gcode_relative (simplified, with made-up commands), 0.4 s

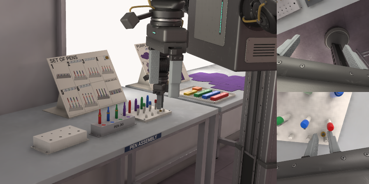R 48 -644 899, 0 0 -100, -59 -81 0, 24. L 435 413 1271, 0 0 -100, 0 -100 0, 110. Base. Camera 730 1197 1465, -29 -93 -25, -96 29 3

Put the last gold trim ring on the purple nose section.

T1 G91 G1 X0.5 Y-0.5 Z-12.1
